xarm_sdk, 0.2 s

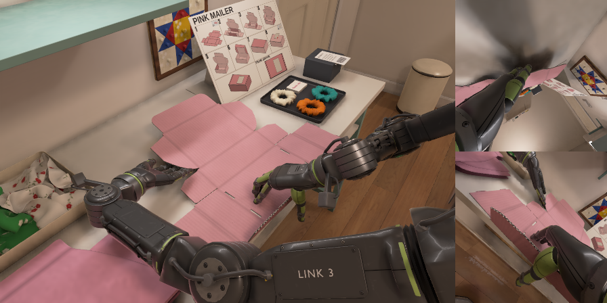R 373 69 11, 10 2 -99, 97 24 10, 95, tips 15 -9 124, 21 99 126, 4 103 125, -13 102 122, -27 99 105. L 643 157 119, 23 -86 46, -10 45 89, 30, tips 56 -104 74, 27 -144 97, 4 -153 102, -18 -145 97, -40 -121 88. Base. Camera 135 528 596, 50 -58 -64, -76 -65 0
right.set_servo_cartesian([373.0, 69.3, 11.5, 174.2, 0.0, 104.0])
right.set_gripper_position(840)
right.move_thumb(14.8, -9.2, 123.8)
right.move_index(20.9, 98.6, 126.4)
right.move_middle(4.2, 102.8, 124.9)
right.move_ring(-12.7, 102.3, 122.0)
right.move_little(-27.3, 98.8, 105.2)
left.set_servo_cartesian([643.1, 156.9, 118.7, 62.9, 1.0, 14.6])
left.set_gripper_position(261)
left.move_thumb(55.9, -103.9, 74.3)
left.move_index(26.7, -143.6, 96.6)
left.move_middle(4.1, -153.3, 101.9)
left.move_ring(-17.6, -145.0, 97.1)
left.move_little(-39.5, -120.5, 88.3)
base.move(0.0, 0.0, 0.0)

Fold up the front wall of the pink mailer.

right.set_servo_cartesian([380.9, 70.1, 4.5, 176.0, -0.1, 104.0])
right.set_gripper_position(764)
right.move_thumb(14.7, -6.7, 124.0)
right.move_index(20.9, 92.6, 125.4)
right.move_middle(4.2, 89.8, 124.9)
right.move_ring(-12.7, 91.3, 122.0)
right.move_little(-27.3, 93.8, 107.2)
left.set_servo_cartesian([642.3, 156.5, 119.5, 62.8, 1.1, 14.1])
left.set_gripper_position(260)
left.move_thumb(56.0, -104.2, 74.3)
left.move_index(27.0, -143.7, 96.7)
left.move_middle(4.2, -153.5, 101.8)
left.move_ring(-18.5, -142.2, 100.5)
left.move_little(-40.2, -122.9, 85.1)
base.move(0.1, 0.0, 0.0)
